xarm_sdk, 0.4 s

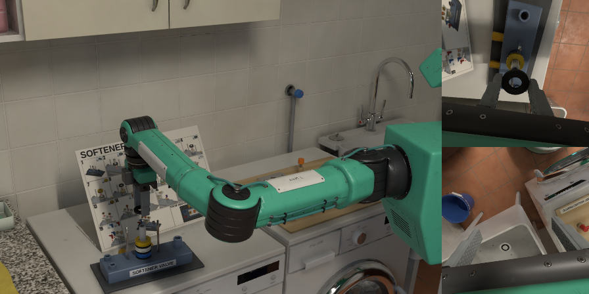R 460 -332 216, 0 0 -100, 0 100 0, 110. L 264 766 193, 1 -1 -100, -97 -23 -1, 41. Base. Camera -1030 911 869, 90 -25 -37, -26 -97 2
right.set_servo_cartesian([460.2, -331.8, 216.1, -180.0, -0.1, -180.0])
right.set_gripper_position(850)
left.set_servo_cartesian([263.8, 765.8, 192.6, -179.5, -0.4, -76.8])
left.set_gripper_position(315)
base.move(0.0, 0.0, 0.0)

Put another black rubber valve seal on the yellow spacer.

right.set_servo_cartesian([460.3, -331.9, 216.1, -180.0, -0.1, -180.0])
left.set_servo_cartesian([264.3, 766.5, 171.5, -179.5, -0.4, -76.8])
left.set_gripper_position(222)
